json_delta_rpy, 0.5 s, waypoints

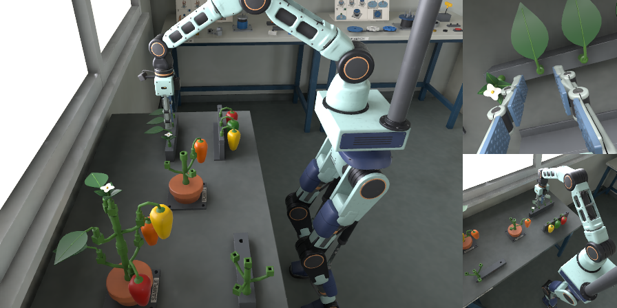R 633 -128 120, 0 1 -100, -1 -100 -1, 40. Base. Camera 473 1094 821, -5 -82 -58, -100 6 0

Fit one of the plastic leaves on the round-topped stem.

{"arm": {"position": {"x": 0.2, "y": -0.6, "z": -43.9}, "rotation": {"roll": -0.5, "pitch": 2.8, "yaw": 0.1}}, "base": {"forward": 0.0, "left": 0.2, "turn_left": 0.0}}
